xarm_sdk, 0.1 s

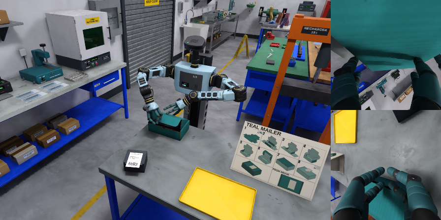R 628 -32 155, 20 50 -84, 11 -87 -49, 4, tips 19 -10 131, 19 10 131, -19 13 132, -19 -10 131. L 427 -35 120, 42 -69 -59, 81 -1 58, 112, tips 19 66 131, 19 -66 131, -19 -66 131, -19 66 131. Base. Camera 1663 538 950, -77 -38 -51, -45 89 2
right.set_servo_cartesian([628.1, -31.6, 154.5, -150.0, -13.0, -0.4])
right.set_gripper_position(28)
right.move_thumb(18.9, -9.7, 130.8)
right.move_index(18.6, 10.1, 131.1)
right.move_middle(-18.6, 12.9, 132.1)
right.move_ring(-18.6, -10.2, 131.4)
left.set_servo_cartesian([426.8, -34.8, 120.4, 135.5, 33.7, 61.0])
left.set_gripper_position(850)
left.move_thumb(18.7, 66.4, 131.1)
left.move_index(18.6, -66.2, 131.2)
left.move_middle(-18.6, -66.0, 130.9)
left.move_ring(-18.6, 66.1, 131.2)
base.move(0.0, 0.0, 0.0)

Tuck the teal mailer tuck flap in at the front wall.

right.set_servo_cartesian([637.9, -30.5, 113.3, -149.7, -14.9, -1.0])
right.set_gripper_position(29)
right.move_thumb(18.9, -9.9, 130.9)
right.move_index(18.6, 10.2, 130.6)
right.move_middle(-18.6, 11.1, 131.6)
right.move_ring(-18.6, -10.1, 131.5)
left.set_servo_cartesian([429.5, -34.9, 118.6, 138.0, 34.9, 62.4])
left.move_thumb(18.7, 65.6, 131.1)
left.move_index(18.6, -66.5, 130.7)
left.move_middle(-18.6, -66.5, 130.4)
left.move_ring(-18.6, 66.4, 130.7)
base.move(0.1, 0.1, 0.0)
